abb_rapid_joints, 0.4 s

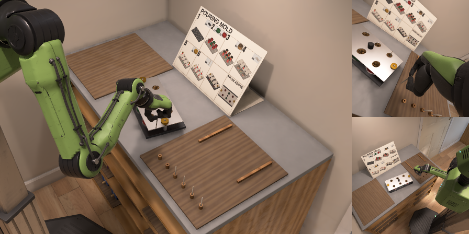R joints -17 23 120 -71 39, 386 -290 143, 0 0 -100, 90 -43 0, 0, tips 17 36 106, 19 52 108, 6 43 71, -10 41 62. Torso joints 936. Base. Camera -436 -863 1120, 61 38 -69, 53 -85 1
MoveAbsJ [-17.3,23.3,120.2,-71.2,38.8], vmax, fine, tool0;
g_MoveTo 0.0;
Set_thumb [17.0,36.4,106.0];
Set_index [19.0,52.1,107.9];
Set_middle [6.4,43.4,70.5];
Set_ring [-9.9,40.8,62.2];
Set_torso [936.5];
Set_base [0.0,0.0,0.0];

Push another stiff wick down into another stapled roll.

MoveAbsJ [-5.7,8.4,113.0,-71.4,14.0], vmax, fine, tool0;
g_MoveTo 0.3;
Set_thumb [17.2,37.2,105.5];
Set_index [19.0,51.6,106.9];
Set_middle [6.3,43.3,70.4];
